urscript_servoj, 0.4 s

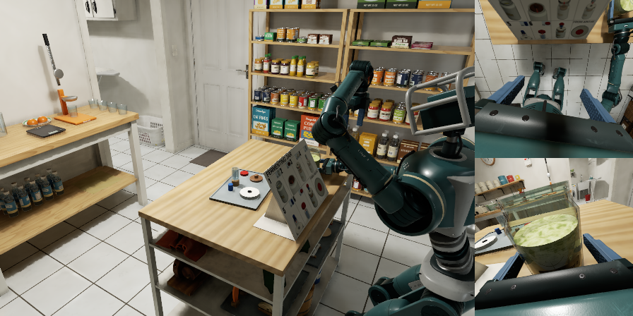R joints 33 40 -39 77 -119 4 -10, 679 -266 65, 93 34 -14, 34 -94 -2, 110. L joints 125 10 -73 79 -57 115 -98, 352 1 430, 0 0 -100, 0 -100 0, 110. Torso joints 345. Base. Camera -180 1121 840, 65 -63 -42, -70 -71 -1
servoj([0.5832, 0.7000, -0.6852, 1.3424, -2.0793, 0.0777, -0.1717]) # right
rq_move(0) # right
servoj([2.1785, 0.1725, -1.2821, 1.3874, -0.9940, 2.0087, -1.7043]) # left
rq_move(0) # left
set_torso([0.345])
set_base([0.000, 0.000, 0.0000])

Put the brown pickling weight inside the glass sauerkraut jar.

servoj([0.5715, 0.6859, -0.6572, 1.3423, -2.0970, 0.0921, -0.1742]) # right
rq_move(107) # right
servoj([2.1785, 0.1716, -1.2824, 1.3862, -0.9942, 2.0089, -1.7047]) # left
set_base([0.000, 0.000, -0.0001])
